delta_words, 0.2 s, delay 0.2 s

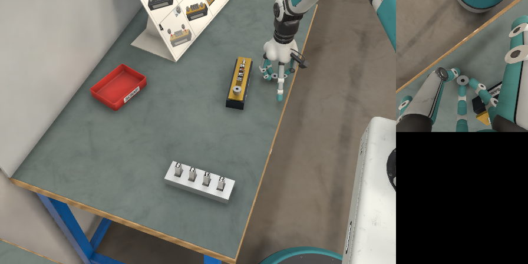R 251 908 926, 0 100 -1, -94 0 34, 28, tips 0 -20 150, 113 -36 129, 14 18 149, -13 19 149, -113 -37 129. Base. Camera 1783, 0 80 61, 100 0 0

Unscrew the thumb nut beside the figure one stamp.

R right 0 open 11t500494497i500499500m502504498r497503498l500500500 B500500500
